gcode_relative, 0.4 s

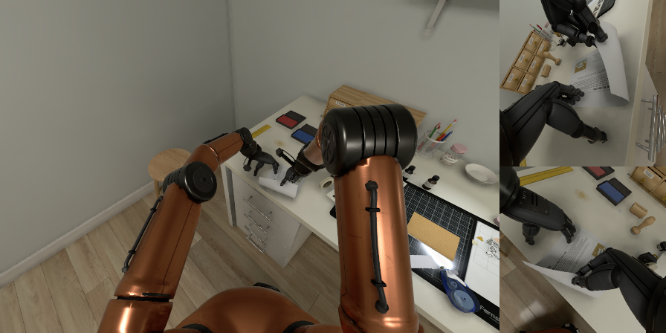R 530 -139 60, -13 51 -85, 75 -51 -43, 0, tips 12 34 105, 14 45 106, 5 37 58, -8 35 51. L 622 -81 13, 0 3 -100, -18 98 3, 75, tips 13 4 104, 18 -83 106, 3 -83 105, -10 -84 102. Camera 58 -2 670, 67 -1 -74, -2 -100 0

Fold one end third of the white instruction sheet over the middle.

T1 G91 G1 X15.3 Y-10.6 Z-8.9 A6.9 B10.1 C0.9 S0.3
T2 G91 G1 X0.0 Y0.0 Z0.0 A0.0 B0.0 C0.0 S75.9
